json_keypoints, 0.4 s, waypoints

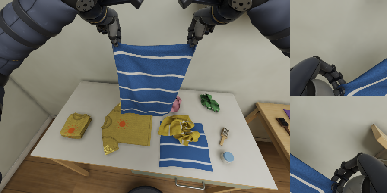R 545 -163 604, 21 0 -98, 98 0 21, 0, tips 18 44 122, 23 58 125, 5 55 124, -10 43 56, -22 42 51. L 548 99 603, 21 0 -98, -98 0 -21, 0, tips 16 -44 121, 23 -59 125, 6 -58 124, -10 -43 56, -22 -42 51. Base. Head 0 49. Camera 129 0 803, 66 0 -75, 0 -100 0
{"right": {"points": [519.6, -163.4, 720.8, 535.5, -163.5, 601.4, 555.1, -163.5, 605.7], "thumb": [18.1, 43.8, 121.7], "index": [23.3, 58.3, 125.0], "middle": [5.0, 54.9, 123.8], "ring": [-10.2, 43.1, 56.1], "little": [-21.8, 41.9, 51.1]}, "left": {"points": [522.3, 99.6, 720.3, 538.3, 99.5, 601.0, 557.8, 99.4, 605.2], "thumb": [15.9, -44.3, 121.5], "index": [22.9, -59.3, 124.6], "middle": [5.8, -57.6, 123.6], "ring": [-9.9, -43.2, 55.8], "little": [-21.7, -41.6, 51.0]}, "base": [0.0, 0.0, 0.000], "head": [-0.001, 0.850]}

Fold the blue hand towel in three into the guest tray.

{"right": {"points": [520.4, -162.4, 721.3, 535.2, -163.3, 601.8, 554.8, -163.2, 605.9], "thumb": [18.2, 60.0, 114.5], "index": [21.4, 47.5, 121.4], "middle": [5.1, 46.3, 119.3], "ring": [-10.3, 43.4, 55.9], "little": [-21.1, 41.0, 51.8]}, "left": {"points": [523.3, 100.7, 720.8, 537.8, 99.8, 601.3, 557.7, 99.7, 605.4], "thumb": [17.5, -61.0, 113.6], "index": [21.3, -48.6, 120.7], "middle": [5.5, -49.4, 119.5], "ring": [-10.0, -43.5, 55.6], "little": [-21.1, -40.8, 51.6]}, "base": [-0.2, 0.0, 0.106]}
